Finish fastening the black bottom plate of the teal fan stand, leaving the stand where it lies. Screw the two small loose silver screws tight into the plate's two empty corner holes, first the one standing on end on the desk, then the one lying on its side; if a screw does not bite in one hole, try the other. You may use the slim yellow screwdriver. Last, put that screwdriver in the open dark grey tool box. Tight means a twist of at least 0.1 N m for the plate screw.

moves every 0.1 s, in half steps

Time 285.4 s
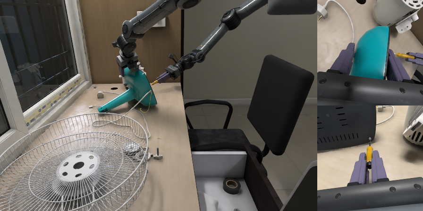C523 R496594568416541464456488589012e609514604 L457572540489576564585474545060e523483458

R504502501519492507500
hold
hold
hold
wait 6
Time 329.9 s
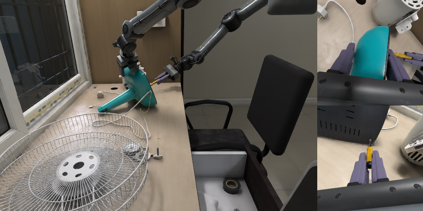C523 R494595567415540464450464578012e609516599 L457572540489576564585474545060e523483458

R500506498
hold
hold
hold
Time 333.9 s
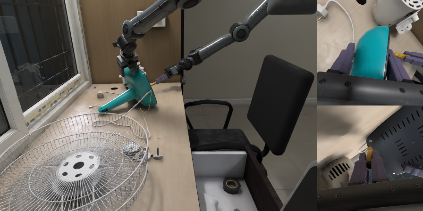C523 R494596567415538463514449415012e617530584 L457572540489576564585474546060e523482458

R499504496411542461500
R500504498418540464500
R500504498448526476500
hold
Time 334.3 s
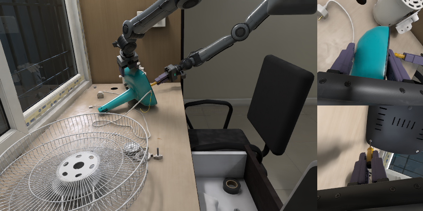C523 R494596566415538463480413456012e616530581 L457572540489576564585474546060e523482458

hold
hold
hold
hold
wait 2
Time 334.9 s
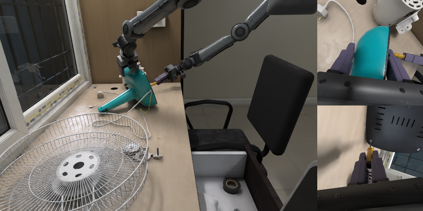C523 R494596566415538463480412457012e616530581 L457572540489576564585474546060e523482458

hold
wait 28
R502502500512496502500
R507502503526490508500
R511500506547480517500
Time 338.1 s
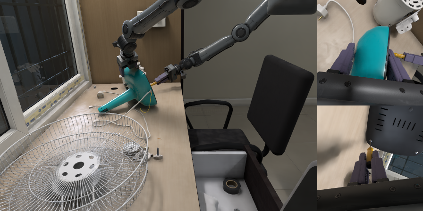C523 R494596566415538463484416448012e617531581 L457572540489576564585474546060e524483458

R515498508567472526500
R513500506578464532500
R509502503582460536500
R503502506587460537500
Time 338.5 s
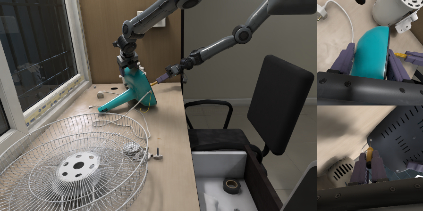C523 R495595567415538464519458411012e621533585 L458572540489576564586474545060e523483458

R505502503586460535500
R505502503586460535500
R505502503586460535500
R505500503586460535500
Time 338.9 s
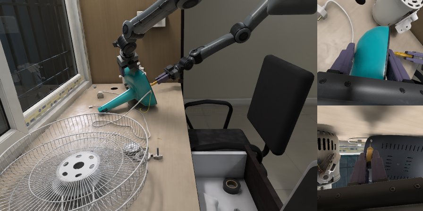C523 R495595568416539463547520414012e620531591 L458572540489576564586474545060e524483458

R504500501587460537500
R504502501587460537500
R504500501586462535500
R504498499586462535500
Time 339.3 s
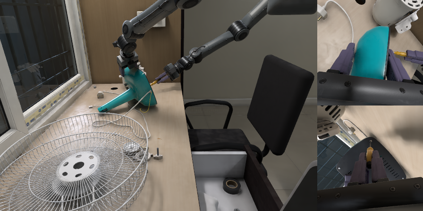C523 R494595568416539463550582473012e620529596 L458572540489576564586474545060e523483458

R506500501586460535500
R506500501586460535500
R504502501586460535500
R504500499587460537500
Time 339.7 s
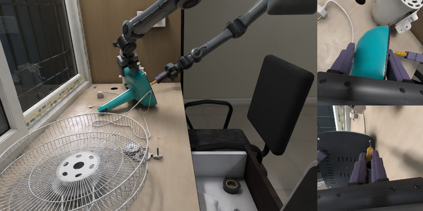C523 R494595568416540464522587545012e618525600 L458572540489576564586474545060e523483458

R506500497587460537500
R508502499584460535500
R506502499584460535500
R506500499586460535500
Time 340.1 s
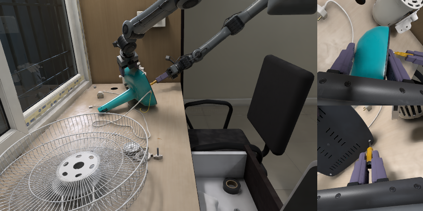C523 R494594568416539464480540589012e614521602 L458572540489576564586474545060e523483458

R506500497587460537500
R506502497587460537500
R508504499580464534500
R506504501549478519500
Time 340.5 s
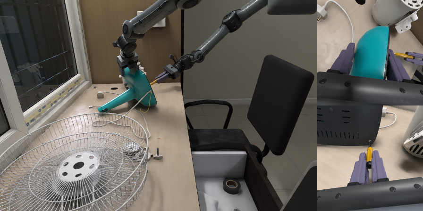C523 R495594567415539464452471583012e611517602 L458572540489576564586474545060e524483458

R506502501517492505500
hold
hold
hold
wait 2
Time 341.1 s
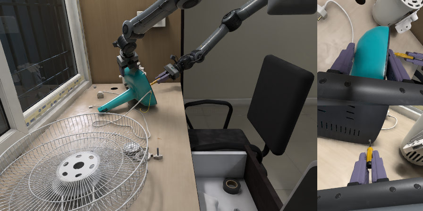C523 R495594567415540464450464578012e610516602 L458572540489576564586474545060e523483458

hold
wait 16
R506504501498500502500
R506506501
R506508501498498502500
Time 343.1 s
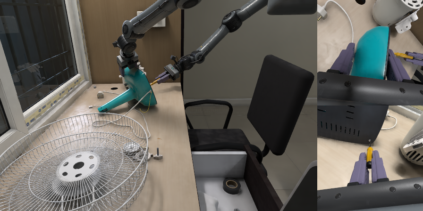C523 R495595567415538464450464579012e610517601 L458572540489576564586474545060e523483458

R506506501498498502500
hold
hold
hold
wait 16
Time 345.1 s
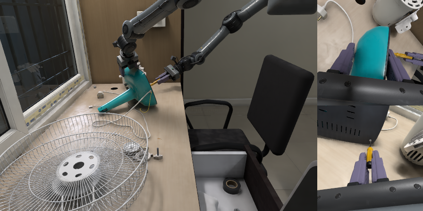C523 R495595567415537463450464578012e611518600 L458572540489576564586474545060e523483458

R502504502
R500504500
R499504496
R502506498
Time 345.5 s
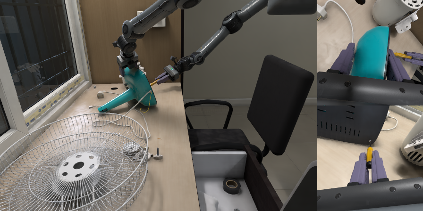C523 R494595567415537463450464578012e610519598 L458572540489576564586474545060e523483458

R502506500
R500504498500500500500
R497504496
hold
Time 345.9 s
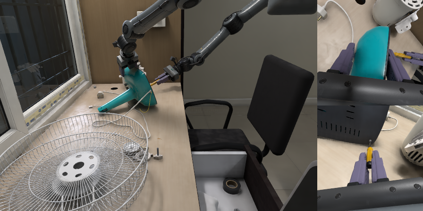C523 R494596567415536462450464578012e610520596 L458572540489576564585474545060e524482458

hold
hold
hold
hold
hold
R499504496
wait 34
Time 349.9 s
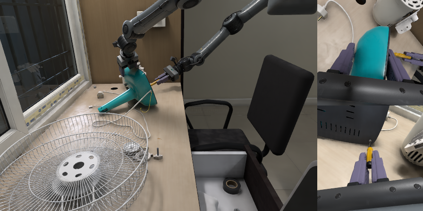C523 R494596567415536462450464579012e610520596 L457572540489576564585474546060e524483458

R497504496495504495500
R497504496463518483500
R497504496430532468500
R497504494415540463500
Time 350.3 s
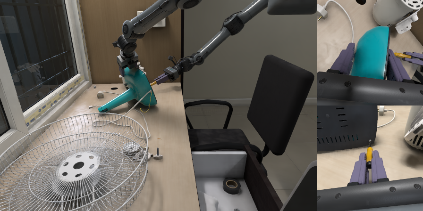C523 R494596567415536463461502592012e612521597 L457572540489576564585474546060e523482458

R497504494411542461500
R497504494411544461500
R497502494411544459500
R497502496409542462500
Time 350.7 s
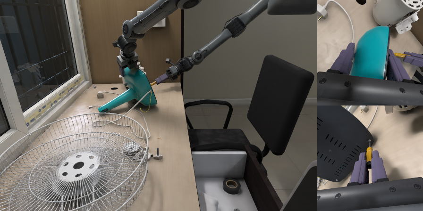C523 R494596567414537465494560579012e615524598 L457572540489576564585474546060e523482458

R497504496409542462500
R495502497409544462500
R495502497411544461500
R496504499411544461500
